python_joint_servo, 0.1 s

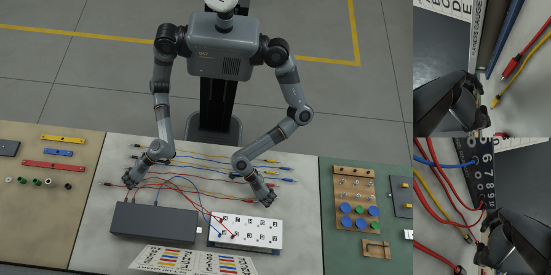R joints 3 13 -17 91 -49 -67 28, 563 -352 40, 5 -72 -69, 97 -13 20, 13, tips 18 26 108, 26 66 109, 6 44 75, -13 41 67. L joints 29 40 -61 92 -13 -101 63, 558 296 40, -9 71 -69, -93 -31 -20, 13, tips 18 -26 108, 26 -67 109, 6 -44 75, -13 -40 66. Torso joints 730. Base. Camera 965 22 1394, -44 -3 -90, -12 99 3
right.servo_j([0.045, 0.227, -0.294, 1.593, -0.848, -1.161, 0.488])
right.gripper.move(0.013)
right.move_thumb(0.018, 0.026, 0.108)
right.move_index(0.026, 0.066, 0.109)
right.move_middle(0.006, 0.044, 0.075)
right.move_ring(-0.013, 0.041, 0.067)
left.servo_j([0.507, 0.691, -1.058, 1.598, -0.227, -1.755, 1.098])
left.gripper.move(0.013)
left.move_thumb(0.018, -0.026, 0.108)
left.move_index(0.026, -0.067, 0.109)
left.move_middle(0.006, -0.044, 0.075)
left.move_ring(-0.013, -0.040, 0.066)
torso.move(0.730)
base.move(0.000, 0.000, 0.000)

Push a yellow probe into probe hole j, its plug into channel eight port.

right.servo_j([0.025, 0.249, -0.304, 1.595, -0.837, -1.108, 0.481])
right.move_index(0.026, 0.067, 0.108)
left.servo_j([0.503, 0.682, -1.064, 1.576, -0.232, -1.741, 1.110])
left.move_ring(-0.013, -0.041, 0.066)
